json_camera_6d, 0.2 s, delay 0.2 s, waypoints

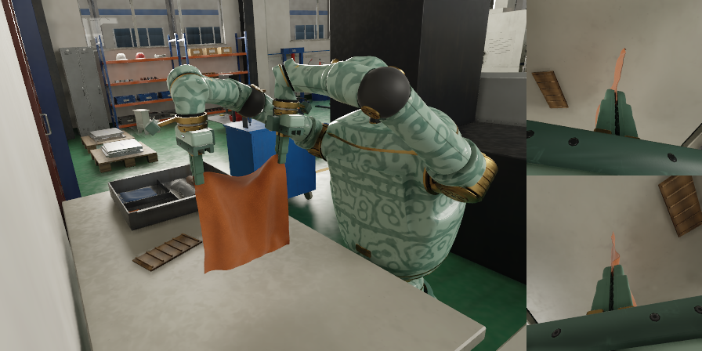R -152 7 811, 4 93 36, -53 -29 80, 2. L 46 -45 924, -8 95 30, 52 30 -80, 2. Base. Camera 570, -7 -94 -32
{"right": {"position": [-0.152, 0.007, 0.811], "rotation": [-0.847, 0.222, -0.483, -0.530, -0.291, 0.796], "gripper": 0.002}, "left": {"position": [0.046, -0.045, 0.924], "rotation": [0.851, -0.091, 0.518, 0.519, 0.296, -0.802], "gripper": 0.002}, "base": [0.000, 0.000, 0.000]}

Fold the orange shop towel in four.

{"right": {"position": [-0.152, 0.007, 0.810], "rotation": [-0.848, 0.219, -0.483, -0.529, -0.290, 0.798], "gripper": 0.000}, "left": {"position": [0.047, -0.046, 0.924], "rotation": [0.851, -0.083, 0.518, 0.518, 0.298, -0.802], "gripper": 0.000}, "base": [0.000, 0.001, 0.000]}
